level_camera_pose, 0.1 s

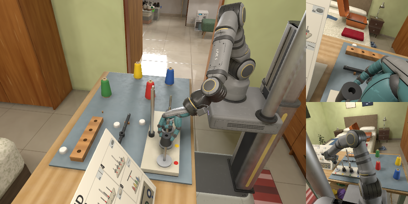R 59 495 484, -21 88 -43, -91 -1 42, 16, tips 14 20 105, 13 59 105, 6 38 52. Base. Camera 662, 2 59 81, 100 -3 0
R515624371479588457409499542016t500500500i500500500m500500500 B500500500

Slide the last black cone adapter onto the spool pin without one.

R515636371479588457409499542001t500511498i501490497
